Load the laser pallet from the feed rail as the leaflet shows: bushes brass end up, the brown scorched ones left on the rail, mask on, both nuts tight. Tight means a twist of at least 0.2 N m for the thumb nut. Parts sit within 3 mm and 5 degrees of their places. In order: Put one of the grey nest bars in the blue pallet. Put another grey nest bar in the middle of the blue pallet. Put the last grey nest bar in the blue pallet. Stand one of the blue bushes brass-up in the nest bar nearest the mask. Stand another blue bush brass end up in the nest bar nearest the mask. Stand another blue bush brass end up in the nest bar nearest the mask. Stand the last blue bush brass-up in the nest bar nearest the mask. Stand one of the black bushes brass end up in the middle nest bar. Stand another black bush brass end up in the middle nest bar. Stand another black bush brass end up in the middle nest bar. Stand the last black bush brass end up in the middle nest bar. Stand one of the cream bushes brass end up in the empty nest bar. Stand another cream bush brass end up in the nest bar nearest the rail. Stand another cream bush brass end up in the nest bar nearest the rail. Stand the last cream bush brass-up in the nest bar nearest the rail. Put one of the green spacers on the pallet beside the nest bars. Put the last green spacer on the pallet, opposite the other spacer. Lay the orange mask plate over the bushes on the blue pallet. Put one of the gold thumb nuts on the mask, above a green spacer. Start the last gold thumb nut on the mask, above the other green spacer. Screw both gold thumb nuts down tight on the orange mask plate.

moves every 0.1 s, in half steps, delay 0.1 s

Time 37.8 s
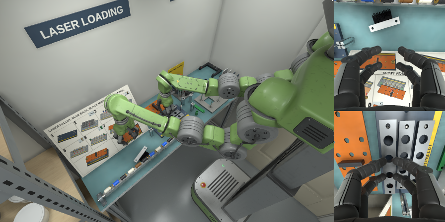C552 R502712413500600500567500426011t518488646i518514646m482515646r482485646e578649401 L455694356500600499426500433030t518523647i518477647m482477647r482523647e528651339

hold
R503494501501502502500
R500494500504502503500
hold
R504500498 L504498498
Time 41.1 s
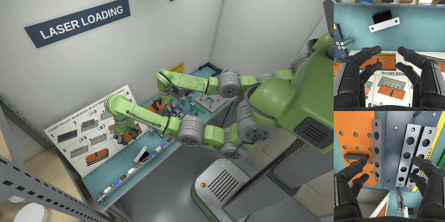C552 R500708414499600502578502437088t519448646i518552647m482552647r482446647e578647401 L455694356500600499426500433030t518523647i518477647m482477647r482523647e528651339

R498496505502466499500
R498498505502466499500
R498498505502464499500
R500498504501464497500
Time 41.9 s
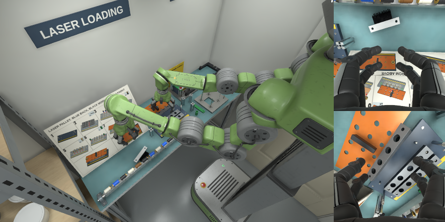C552 R498708417500600504599500487091t519446646i518553647m482553647r482446647e574642402 L455694356500600499426500433030t518523647i518477647m482477647r482523647e528651339

R500502504502466499500
R498500505502466499500
R500500504502464499500
R501502506502464499500
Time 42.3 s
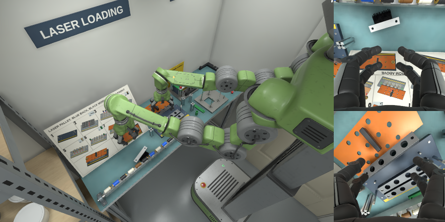C552 R496709418500600505599499514091t519446646i518553647m482553647r482446647e573639403 L455694356500600499426500433030t518523647i518477647m482477647r482523647e528651339

R499504507502466499500
R500504504502466499500
R500502504500466500500
R501502506500464500500
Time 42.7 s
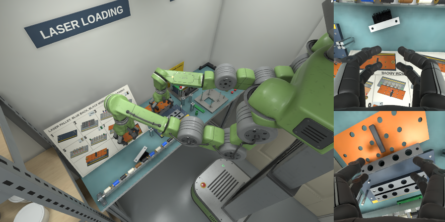C552 R495710420500600506591498541091t519446646i518553647m482553647r482446647e572637403 L455694356500600499426500433030t518523647i518477647m482477647r482523647e528651339

R501504506502466499500
R502502504502478499500
hold
hold
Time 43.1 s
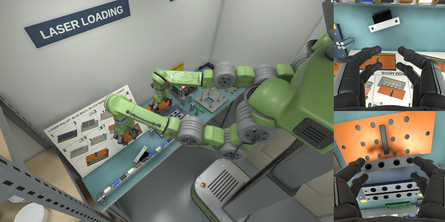C552 R494711421499600506579497561091t519446646i518553647m482553647r482446647e570635404 L455694356500600499426500433030t518523647i518477647m482477647r482523647e528651339

hold
hold
R508498498
hold
R508498498
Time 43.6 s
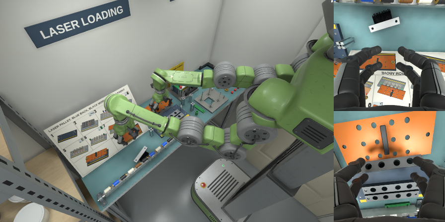C552 R494711421499600506579497561091t519446646i518553647m482553647r482446647e571635404 L455694356500600499426500433030t518523647i518477647m482477647r482523647e528651339

hold
hold
R512482506503500507500t500506500i500499500m500499500r500501500 L513492518501506502500t500501500i500499500m500498500r500502500
R520468513509502514500t500511500i500493500m500493500r500507500e546554493 L524484535500512504500t500507500i500493500m500493500r500507500
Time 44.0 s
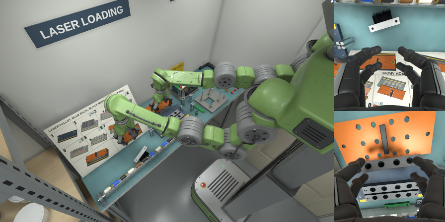C552 R495711421499600506579497561091t519446646i518553647m482553647r482446647e571635404 L455694356500600499426500433030t518523647i518477647m482477647r482523647e528651339

R536462518513506518500t500514500i500489500m500488500r500512500e564572489 L531478541502522508500t500512500i500488500m500488500r500513500e509502509
R544456523517506521500t500508500i500489500m500488500r500512500 L531476541503532510500t500516500i500484500m500484500r500516500
R553452527518506523500t500504500i500489500m500488500r500512500 L532474538503540512500t500517500i500482500m500482500r500518500
R564448536520506523500t500502500i500488500m500488500r500512500e582566491 L531476536504550513500t500517500i500481500m500481500r500519500e529516504
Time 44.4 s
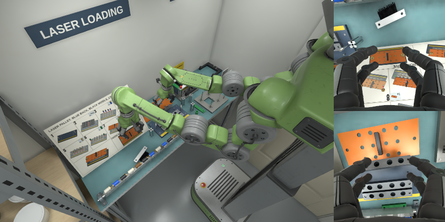C552 R500703425486598516581502559069t519459647i518544647m482543647r482456647e585648401 L460690365495600501416496446052t518535647i518467647m482467647r482534647e533652341

R574444542523506524500t500503500i500488500m500488500r500512500 L529474537507560514500t500513500i500485500m500485500r500515500
R585446552517502521500t500508500i500488500m500488500r500512500 L530476539506566513500
R592448562510498515500t500512500i500489500m500494500r500511500 L529474541505570511500
R592468575496492500500t500512500i500494500m500494500r500505500 L530482543503572510500
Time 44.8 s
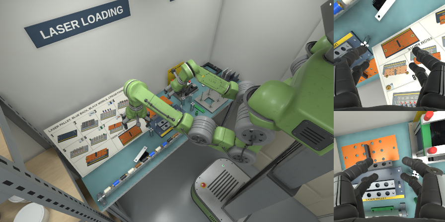C552 R515691434468590529582510557052t519463647i518531647m482530647r482469647e606661400 L466684373487599509402488487089t518552647i518448647m482448647r482552647e540654341

R587482587484488486500t500504500i500498500m500498500 L529486546500572509500
R578488591475488472500t500505498i500489497m500487497r500511497 L529492550496572506500
R571486592473490467500t500502500i500498500m500498500r500502500 L529498555492572506500
R564474587478494468500t500505499i500493498m500494498r500506498 L530506557491572509500
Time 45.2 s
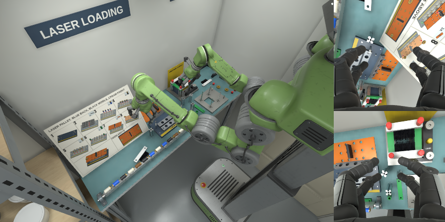C552 R534686452473595518578510562034t519473646i518523646m482523646r482476646e613657409 L472681384487598516411482541090t518553647i518447647m482447647r482554647e542653343

R559466576485500474500t500513497i500484495m500485495r500515495 L530510557491572509500
R552468561491502482500t500499501i500502501m500502501r500498501 L532514556490572507500
R543480548496504487500t500497501i500507502m500507502r500493502 L530520557490572507500
R528498531500504491500t500494502 L528530558493570503500
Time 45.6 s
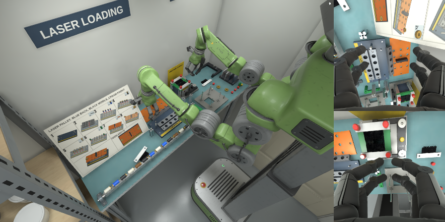C552 R546680468492600505578504563013t519483644i518511644m482512644r482488643e610642421 L478684397490599514448483583090t518553647i518447647m482447647r482554647e544652348

R514512515502502495500r500495501 L523536558493570499500
R505510506 L522542554493572495500
L519546553492570493500
Ri500501500 L518550551490568489500
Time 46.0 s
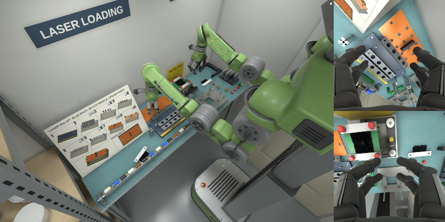C552 R550681473496600505579500561029t519477646i518522646m482523646r482477646e610641423 L484692410498599511500489599091t518553647i518446647m482447647r482554647e542651355

R504500498 L519554549488568488500
L516554543488564488500
L515552535487556491500
L513548527488546493500
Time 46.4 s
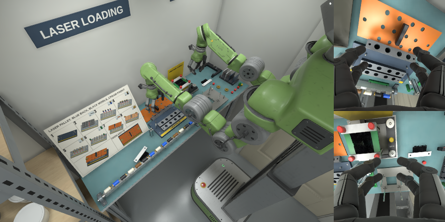C552 R550681473496600505579500561030t519477646i518523646m482523646r482477646e610641423 L488704420510599499549496587090t518553647i518446647m482447647r482554647e536647366

L513542518488534494500
L511534508492522497500
L508526503497512499500
L506514499
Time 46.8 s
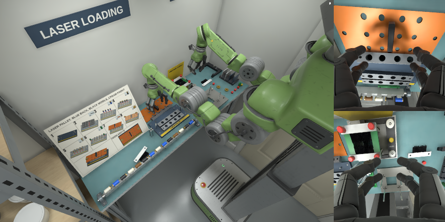C552 R550681473496600505579500561030t519477646i518523646m482523646r482477646e610641423 L490714425513598486571501571090t518553647i518446647m482447647r482554647e533645375

hold
L501498497501500502500
R502498499
Lt500508500i500493500
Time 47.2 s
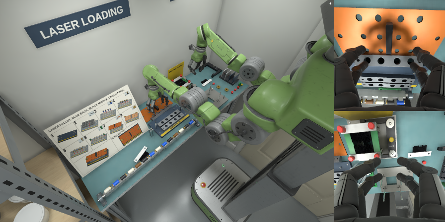C552 R550681473496600505579500561030t519477646i518523646m482523646r482477646e610641423 L490716425513598486572501569090t518553647i518446647m482447647r482554647e533647375

Lt500503501
Lt500511498i500487497
Lt500518495i500487497
Lt500518494i500487496
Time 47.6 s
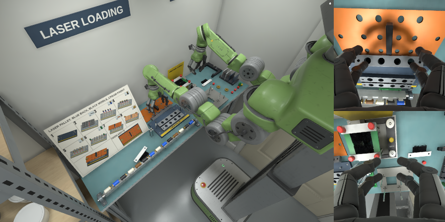C552 R550681473496600505579500561030t519477646i518523646m482523646r482477646e610641423 L490716425513598486572501569104t518559647i518439647m482447647r482554647e533647375

Lt500513496i500487496
Lt500508498i500487495
Lt500506498i500489495
Lt500506498i500491496
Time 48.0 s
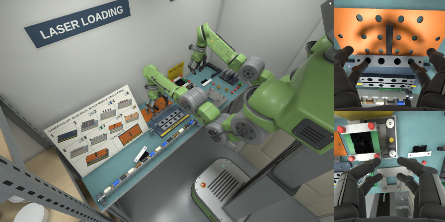C552 R550681473496600505579500561030t519477646i518523646m482523646r482477646e610641423 L490716425513598486572501569126t518579641i518423642m482447647r482554647e533647375

Lt500506497i500493497
hold
Lt500505497i500496498
Li500496498
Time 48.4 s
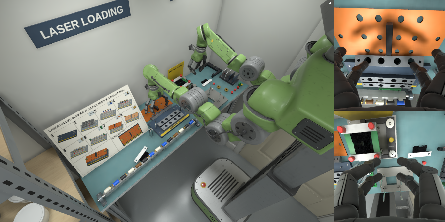C552 R550681473496600505579500561030t519477646i518523646m482523646r482477646e610641423 L490716425513598486572501569126t518586639i518413638m482447647r482554647e533647375

hold
L500506500t500502499i500497499
Re497498504 L498514501t500502499i500497499e495518504
Re497496504 L503514496501500502500t500502499i500497499e500524500
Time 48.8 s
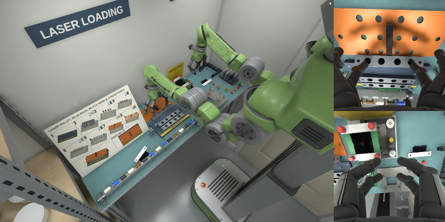C552 R550681473496600505579500561030t519477646i518523646m482523646r482477646e610641423 L490717425513598486572501569126t518590636i518409636m482447647r482554647e533647375

L507512492t500502499i500496498
L507508492t500502499i500496498
L508508494t500502499i500496498
L506506495t500502499i500496498
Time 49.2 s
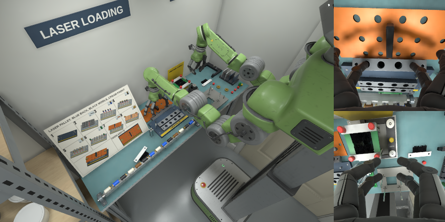C552 R550681473496600505579500561030t519477646i518523646m482523646r482477646e610640423 L491720424512598486572501569126t518593635i518404634m482447647r482554647e534651374

L505504496t500502499i500495497
Lt500502499i500495496
Lt500502498
Lt500503498i500497498
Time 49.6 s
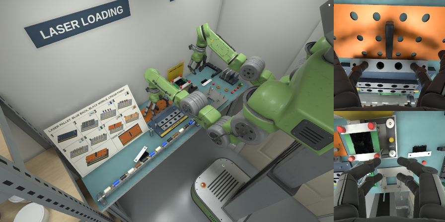C552 R550681473496600505579500561030t519477646i518523646m482523646r482477646e610641423 L491721424512598486572501569126t518596633i518397629m482447647r482554647e534652374

hold
Lt500502499i500499499m500507500r500492500
Lm500509500r500491500
Li500501501m500508500
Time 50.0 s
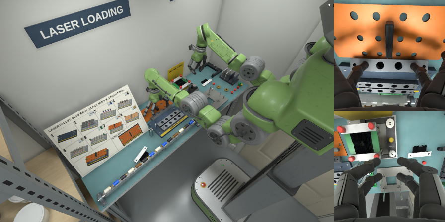C552 R550681473496600505579500561030t519477646i518523646m482523646r482477646e610641423 L491721424512598486572501569126t518599631i518395627m482448647r482553647e534652374

Lm499506500
Lm499506500r501492500
Lm499506500r501492500
Lm499506500r501493500
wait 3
L504492498
L504484498
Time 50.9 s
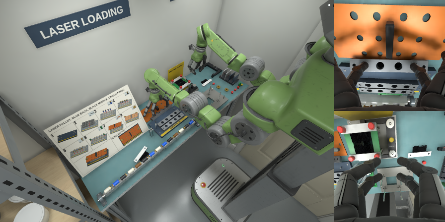C552 R550681473496600505579500561030t519477646i518523646m482523646r482477646e610641423 L491721424512598486572501569126t518599631i518397628m482449647r482552647e534652374

L502474499
L503470496501500502500
L507472492511502508500
L514476484519502515500
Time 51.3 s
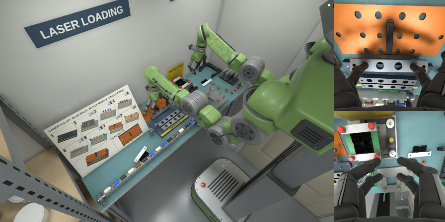C552 R550681473496600505579500561030t519477646i518523646m482523646r482477646e610640423 L491717424511598487572501569126t518599631i518397628m482449647r482552647e535650373

L517478481520502519500
L518482482521502521500
L518488482523502520500
L516492483522502518500
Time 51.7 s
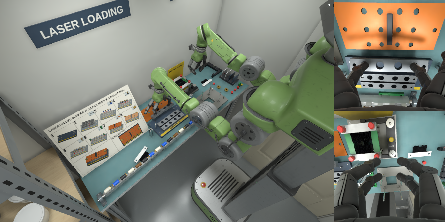C552 R550681473497600505579500561030t519477646i518523646m482523646r482477646e610640423 L494712421497600502573501568126t518599631i518397628m482449647r482552647e546657361

L515496481522500518500
L517498481523500520500
L517502481521502521500
L518504482520502519500
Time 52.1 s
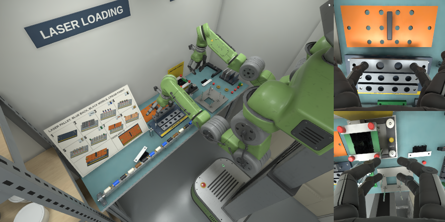C552 R550681473497600505579500561030t519477646i518523646m482523646r482477646e610640423 L497711417482596520574500568126t518599631i518397628m482449647r482552647e558665347

L513502489512502512500
hold
L500498500500500500500
hold
